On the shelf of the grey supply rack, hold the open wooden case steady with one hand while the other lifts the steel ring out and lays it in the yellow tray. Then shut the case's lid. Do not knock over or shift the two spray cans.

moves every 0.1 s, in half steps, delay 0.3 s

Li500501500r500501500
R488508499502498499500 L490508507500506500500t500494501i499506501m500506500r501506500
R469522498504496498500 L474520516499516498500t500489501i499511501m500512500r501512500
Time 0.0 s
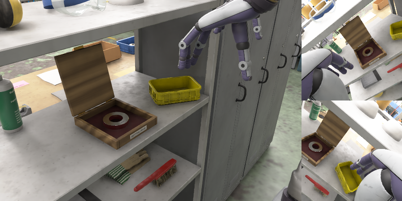C528 R568551463500600500420500559105t516488636i528615637m506616638r482616634 L538551391500600501580500440105t517512636i528385637m506384638r482384634

R449540498505494498500 L456534524499526498500t500488501i499513500m500512500r501512500
R437552497507492497500 L446544532502532499500t500488500i499511500m500512500r501512500
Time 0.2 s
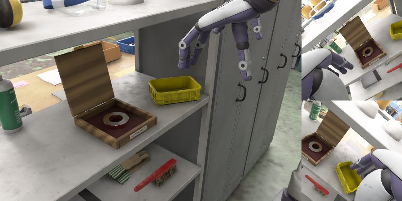C528 R568551463500600500420500559105t516488636i528615637m506616638r482616634 L537551391500600501580501440105t517512636i528386637m505385638r482385634

R432556495508490499500 L441550535502534499500t500489500i499510500m500512500r501512500
R430556496508488499500 L438554538503536501500t500489500i499512500m500512500r501512500
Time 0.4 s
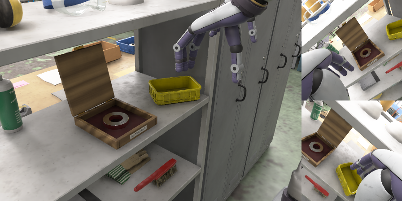C528 R564555463501600502418500558105t516488636i528615637m505616638r482616634 L534554393501600501575499434094t517504637i528394638m505393638r483393634

R429558497508488499500 L437558541505538502500t500489500i499511500m500512500r501512500
R428558495508490499500 L441562539505536502500t500490500i499510500m500510500r501510500
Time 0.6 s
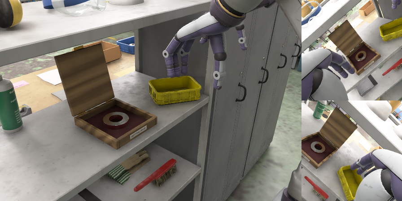C528 R556561462503600505416500555105t516488636i528615637m506616638r482616634 L528559397502600501566499425080t517497637i527401638m506400638r484400634

R427558493508490499500 L441568539505536502500t500492500i500505500m500505500r500505500
R428558495509488500500 L438570538508536503500t500498500i500504500m500503500r500503500
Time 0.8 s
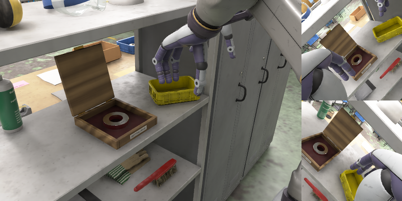C528 R549567462503600508414499551105t516488636i528615637m505616638r482616634 L521565401502600501554500416065t517490637i526408638m505408638r485408634

R430558496509488500500 L440570537509536505500t500502500i500501500m500501500
R430560496507488501500 L440572537510536507500t500496499i500505499m500503499
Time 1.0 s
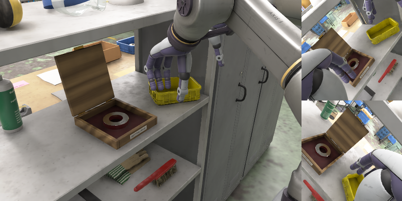C528 R541574461504599511412498548105t516488636i528615637m505616638r482616634 L514572406502600502542501409053t517484637i526414638m505414638r485414634

R430562496507488501500 L441572535510536507500t500498500i500501500m500501500
R431560498507488501500 L440570533510534507500t500495500i500503500m500502500
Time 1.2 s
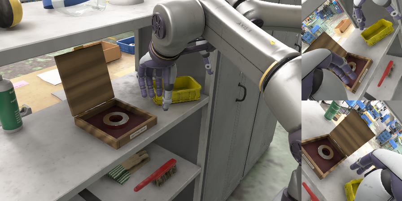C528 R533580461504599514410497543105t516488636i528615637m505616638r482616634 L508580410501600505529505404050t517482637i525416638m505415638r485415634

R428562499506486499500 L439572536510534509500t500501500i500498500m500499500
R429558503506486499500 L445574535511534510500t500501500
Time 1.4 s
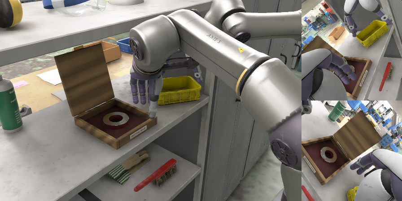C528 R525587460503598517408496539105t516488636i528615637m505616638r482616634 L501588414500600508515508402047t517481637i525418638m505416638r485416634

R429556503507486501500 L449570533511534510500m500499500
R428554501507486501500 L453564532511534510500
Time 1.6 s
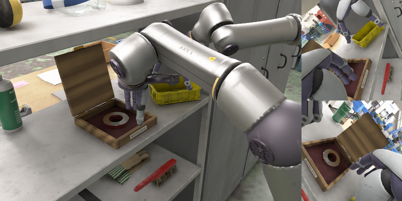C528 R517593460503598520406495535105t516488636i528615637m505616638r482616634 L494596418499599512502512401045t517479637i525419638m506417638r485416634

R425554504506486499500 L453556532511534510500
R423552508506486499500 L453550532511534510500
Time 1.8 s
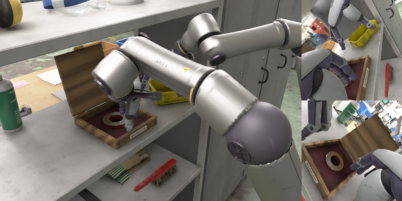C528 R509600461502597522405495530105t516488636i528615637m505616638r482616634 L488604422497599516489516402047t517481637i525417638m506416638r485416634

R422548511504486500500 L457542532510534513500
R422540511504486500500 L461532530506532515500
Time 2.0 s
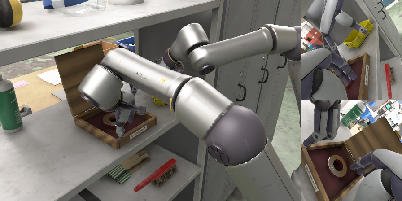C528 R501606461501597525403495524105t516488636i528615637m506616638r482616634 L483610426496598521475519405048t517481637i525417638m505416638r485416634

R427530513502488499500 L468520527504530514500
R434524514501488497500 L473512523504528514500
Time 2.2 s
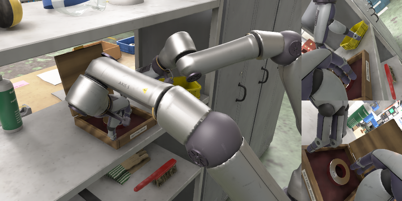C528 R493612462500596527402495519105t516488636i528615637m506616638r482616634 L478616429494596526462522410048t517481637i525417638m506416638r485416634

R448518512501490497500 L483504516503522512500
R458516510501492497500 L490504511502516510500
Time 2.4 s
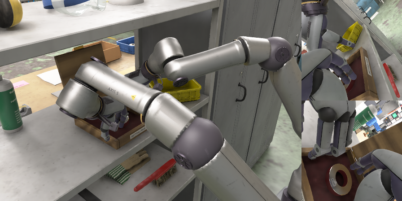C528 R484616463500596528401495514105t516488636i528615637m506616638r482616634 L474618433492596529450521416048t517481637i525417638m506416638r485416634

R475510507502494499500 L494502507502508505500
L497500503501502502500
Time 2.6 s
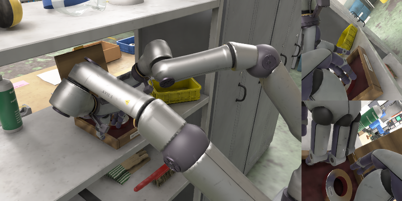C528 R477618464500596528400497509105t516488636i528615637m505616638r482616634 L471619435490595531441519422048t517481637i525417638m505416638r485416634

R500500500 L500500500
hold
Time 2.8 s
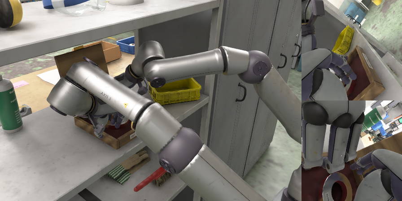C528 R473620465500596529400498506105t516488636i528615637m505616638r482616634 L470619436489594532436518425048t517481637i525417638m505416638r485416634

R500500500 Lt500499500r500501500
R498508501 L501512502t500495500i500505500m500505500r500505500
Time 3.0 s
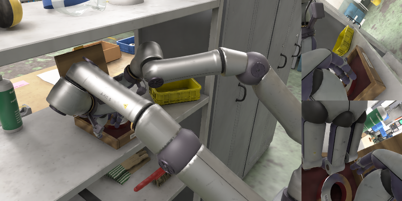C528 R473620466500596529400498506105t516488636i528615637m506616638r482616634 L470619436489594533436518425048t517481637i525417638m506416638r485416634

R499522503 L502534504
R499534503 L501542502t500495500m500505500r500505500
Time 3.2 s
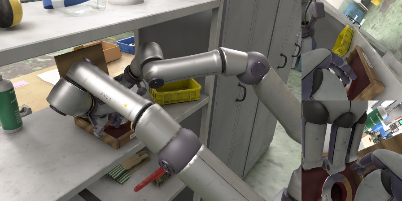C528 R473620466500596529400498506105t516488636i528615637m506616638r482616634 L470620436489594532436518425048t517481637i525417638m505416638r485416634

R498538501 L500536500t500496500i500504500m500505500r500506500
R498536501 L498524501t500496500i500504500m500505500
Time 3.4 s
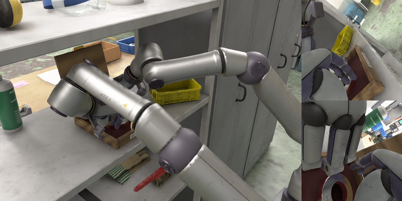C528 R473621466499596529400498506105t516488636i528615637m506616638r482616634 L470622437489594532436518425043t517478637i525419638m505419638r485419634

R501526502 Lt500496500i500504500m500505500r500506500
R503516501 L500502500500502500500t500496500i500504500m500505500r500506500
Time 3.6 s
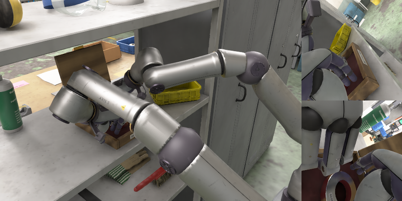C528 R473625466500596529400498506105t516488636i528615637m506616638r482616634 L470626437489594532436518425037t517476637i525421638m505421638r486421634

Lt500496500i500504500m500505500r500506500
L500500500t499495500i500504500m500505500r500506500
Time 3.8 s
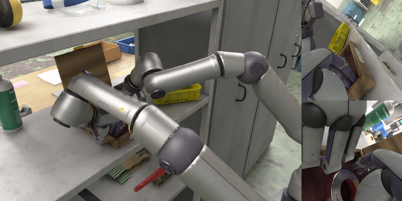C528 R473629466500596529400498506105t516488636i528615637m506616638r482616634 L470628437489594532436518425032t517473637i525424638m505425638r486425634

Lt499495500i500504500m500505500r500506500
Lt500495500i500504500m500505500r500506500
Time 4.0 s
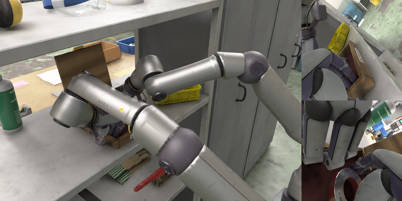C528 R473631466500596529400498506105t516488636i528615637m506616638r482616634 L470629437489594532435518426027t517471637i524427638m505428638r486429634

Rt500503501i500496501m500496500r500496500 Lt500495500i500504500m500505500r500502500
Rt500509501i499491501m500491500r501491500 Lt500495500i500504500m500505500r500500499
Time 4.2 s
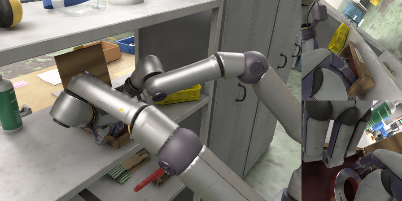C528 R473630466499596529400498506105t516488636i528615637m506616638r482616634 L470628437489594533435518426021t517468637i524429638m506431638r487433634

R500494500t500512501i499487501m500488500r501488500 Lt500495500i500504500m500500499
R501476502t500512500i499489500m500488500r501488500 Lt500496500i500504500m500499500
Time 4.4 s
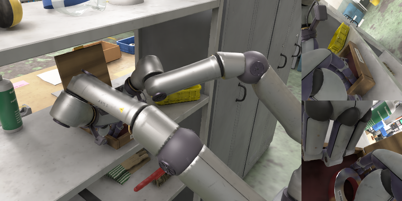C528 R473630466499596529400498506105t516488636i528615637m506616638r482616634 L470628437489594533435518426015t517465637i524432638m506434638r487435634

R510460509t500510500i499490500m500488500r501488500 Lt500497499i500501500m500503499
R533456531t500511500i499490500m500488500r501488500 Lt501484494i499508497m500508497r500502499
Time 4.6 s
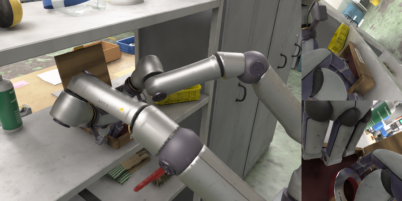C528 R473630466499596529400498506099t516494637i528609638m505609638r483610634 L470628437489594533435518426011t517463637i524434638m505435638r487434634

R554460553499502498500t500504500i500499500m500499500r500495500 Lt503473488i499514493m500512495r500504499
R566466565497504499500t500509500i500497500m500499500r500497500 Li499514494
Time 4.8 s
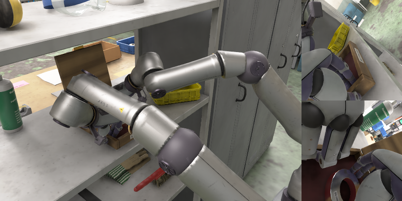C528 R473627466499596529400498506083t517502637i527601638m506602638r484602634 L470628437489594532435518426010t517461637i524435638m505434638r487434634

R569472568497504499500t500501500m500496500r500497500
R570478570499504498500t500503500m500495500r500496500 Lt503474489i499514494m500512495r500504499
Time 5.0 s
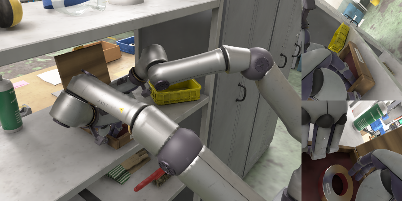C528 R478622471499596529400498506070t517508637i526595639m505594638r484594634 L470629437489594532435518426007t516460637i524436638m506435638r487434633

R571482567t500502500i500497500m500495500
R575484570500504500500 Li499514495
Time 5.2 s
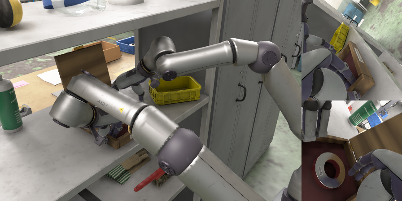C528 R483619476500596528400498507071t517509637i527596638m506596638r484594634 L470629437489594532435518426006t516459636i524436637m506435638r487435633

R572488569500504500500i500497500 Lt503475489m500511495
R570490570501504497500t500507499i500497499m500497499 Lt503476490i499513495
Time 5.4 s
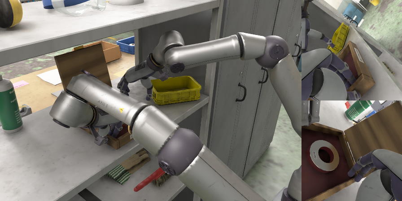C528 R491617484501596528400498509065t517511637i526594638m505592638r485591634 L470629437489594533435518426006t516459636i524436637m506436638r487435633

R569494568501506497500t501522497i499489499m500493499 Lt503477490i499512495m500510495
R570498565500506500500t500499500i500499500m500501500 Lt503478491
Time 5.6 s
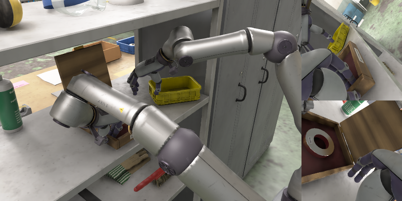C528 R499615492501596528401498510062t517513637i526592638m505590638r485590634 L470629437489594533435518426006t516459636i524437637m506436638r487435634

R569502562501504502500 Li499511496m500510496
R561504554502504499500
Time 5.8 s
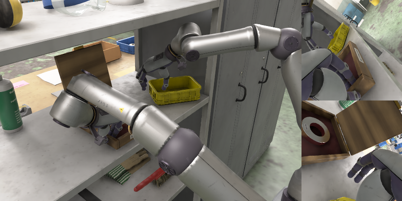C528 R509614501502596528401498512056t517517637i526590638m506589637r485590634 L470629437489594533435518426006t516459636i524437637m506436638r487435634

R550504544502504499500m500501500
R539504533t500498500 Lt502479492
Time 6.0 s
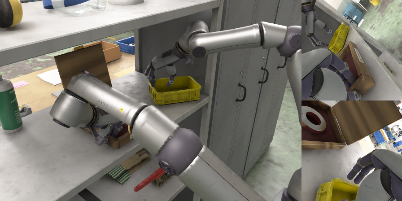C528 R516614509502596528401498514048t517522636i526586638m506587637r485590634 L470629437489594533435518426006t516460636i523437637m506436638r487435633

R528504523500502500500
R512502512
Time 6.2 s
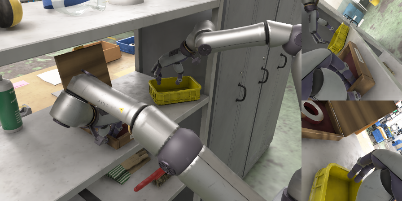C528 R523614514502596529401498515058t516515637i526589638m505590638r485590634 L470629437489594533435518426006t517459636i524437637m506436638r487435633

hold
Lt502480493i499510497m500509496
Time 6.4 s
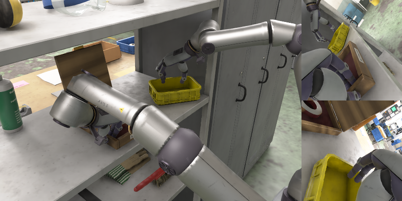C528 R527615518502596529401498516059t516514637i526589638m506590638r485590634 L470629437489594533435518426006t516460636i524437637m506436638r487435633

R500500500
R493500494t500496500i500504500m500504500r500504500 Lt502481493i499509496
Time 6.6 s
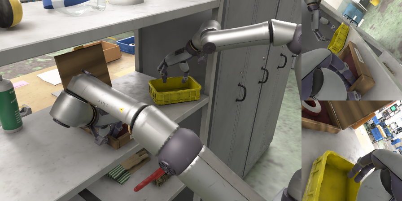C528 R527615518502596529401497516060t516513637i526589638m506590638r485590634 L470628437489594533435518426006t516460636i523437637m505436638r487435633

R473500479499498498500t500490500i501509500m500509500r499509500 Lt502482493
R453500462t500486500i501514500m500514500r499514500 Lt502483494i499508497m500508496
R436504445499496498500t500483500i502516500m500517500r498517500
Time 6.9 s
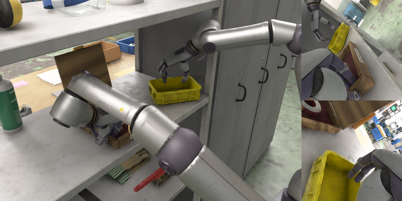C528 R527615518502596529401498516060t516513637i526589638m506590638r485590634 L470628437489594533435518426007t516460637i523437638m505436638r487436633

R428504436497494499500t500483499i501516499m500517500r499514500 Lt502480493i499509497m500509496
R424506433497494499500r499510500
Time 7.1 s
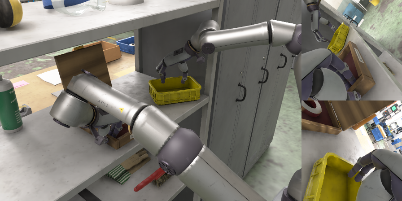C528 R525615517503596529401498516067t516510637i526593638m506594638r484594634 L470628437489594532435518426007t516460637i524437637m505436638r487436633

R424506433499496498500i501506499r499506500 Lt502481493
R424506431499496498500
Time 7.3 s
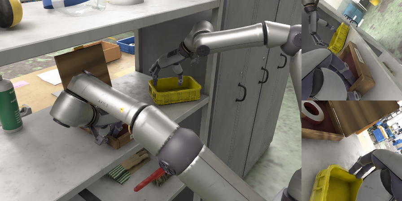C528 R518615511503596528401499514088t516499637i527604639m506604638r483604634 L470628437489594532435518426007t516460637i524437637m505436638r487436633

R425506430500496500500
R427508429501496502500
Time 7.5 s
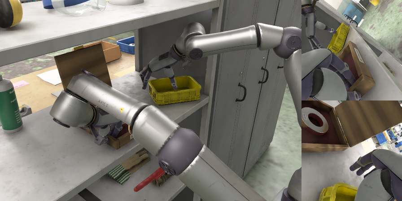C528 R510616503503596527401500512105t516489636i528613638m505614638r483612634 L470628437489594532435518426007t516460637i524437638m505436638r487436633

R427510429501496502500 Lt502482494
R430510430501496502500
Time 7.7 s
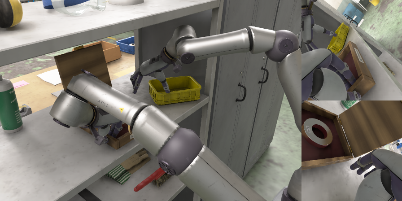C528 R502616495504596527401501511105t516488636i528615637m506615638r482615634 L470628437489594532435518426007t516460637i524437638m506436638r487436633

R434510431501496502500
R439508437
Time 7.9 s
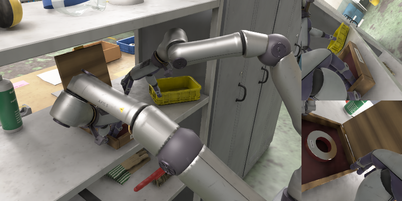C528 R494617487503596528400500509105t516488636i528615637m505615638r482616634 L470628437489594532435518426007t516460637i524437638m506436638r487436633

R448506446502498504500
R460504459 Lt502483494i499508497
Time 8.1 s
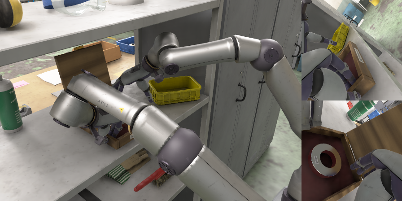C528 R486618480502596528400500508105t516488636i528615637m505615638r482616634 L470628437489594532435518426007t516460637i524437638m506436638r487436633

R472502471501498502500 Lt502484494
R485502485 Lr500502499
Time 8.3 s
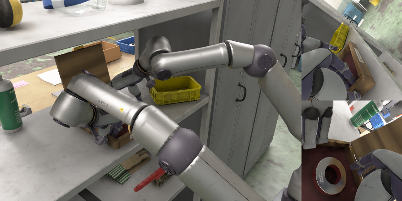C528 R481619474502596528400500507105t516488636i528615637m506615638r482616634 L470628437489594532435518426007t516460637i524437638m506436638r487436633

hold
hold
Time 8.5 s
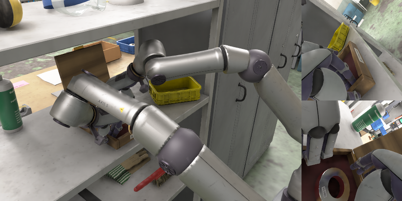C528 R474619468500596529400498507105t516488636i528615637m506615638r482616634 L470628437489594532435518426007t516460637i524437638m506436638r487436633

R501516502t500503501i500499500m500499500r500499500 Lt502482494i499509497
R501532502t500505501r500496500
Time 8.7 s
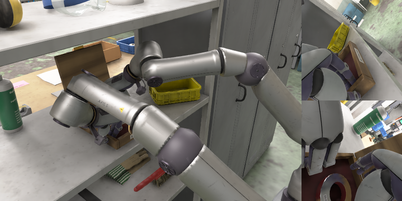C528 R473620466500596529400498506105t516488636i528615637m506615638r482616634 L470628437489594532435518426007t516460637i524437637m505436638r487436633

R501540502t500509502i500496501m500497500 Lt502482493
R500538500t500501500m500497500
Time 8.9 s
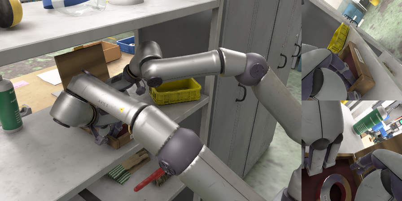C528 R473620466500596529400498506105t516488636i528615637m505615638r482616634 L470628437489594532435518426007t516460637i524437637m505436638r487435633

R500530500 Lt502482494
R500522500 Lt502483494
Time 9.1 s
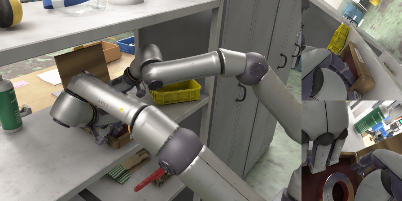C528 R473623466500596529400498506105t516490636i528614637m506615638r483614634 L470628437489594532435518426007t516460637i524437638m505436638r487435633

hold
hold
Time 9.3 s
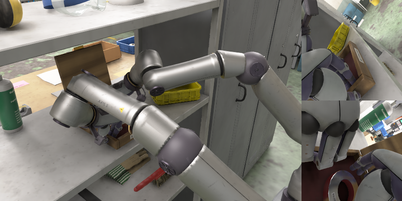C528 R473627466500596529400498506101t516495637i528612638m505613638r483612634 L470628437489594532435518426007t516460636i524437638m506436638r487435633

hold
Rt500504500i500498500m500497500r500498500
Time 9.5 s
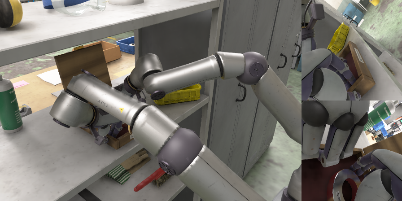C528 R473630466500596529400498506103t516492637i528611638m506612638r483612634 L470628437489594532435518426007t516460637i523437638m505436638r487435633

Rt500510500i499492500m500491500r501493500
Rt500513500i499489500m500488500r501489500
Rt500512500i499489500m500488500r501489500
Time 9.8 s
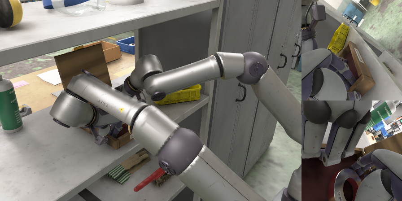C528 R473630466500596529400498506103t516492637i528611638m505612638r483612634 L470628437489594532435518426007t516460637i523437638m506436638r487435633

R500502500t500504500i499489500m500493500r501489500
Rt500499500i499489500m500501500r501489500
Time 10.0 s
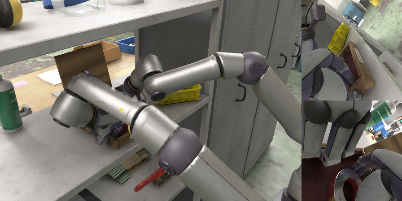C528 R473630466500596529400498506091t516499637i528606638m506606638r483607634 L470628437489594532435518426007t516460637i523437638m506436638r487435633

Rt500511501i500497501m500498500r500498500
Rt501530499i499490501m500493500
